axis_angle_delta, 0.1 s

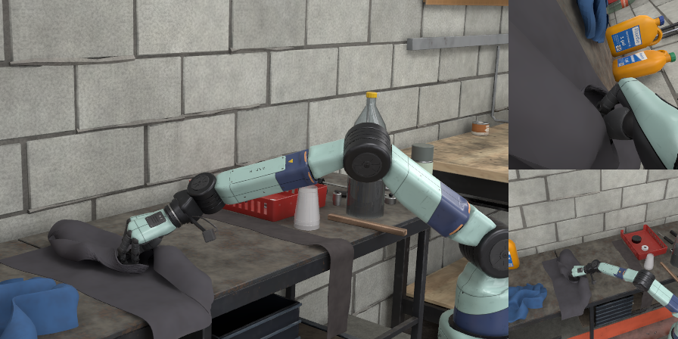R 841 -70 919, 45 -29 -84, 78 59 21, 0, tips -2 52 119, 19 35 119, 8 55 128, -10 43 56, -22 42 51. Camera 687 1647 1524, -7 -97 -22, -100 7 2

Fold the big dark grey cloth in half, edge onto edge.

position: -1.1 -3.8 -0.4; rotation: -0.10 0.89 -0.44 0.4; thumb: 2.2 3.2 -1.8; index: -0.2 -0.5 -0.4; middle: -0.4 -2.5 -1.5; ring: 0.0 0.0 0.0; little: 0.1 0.0 0.0
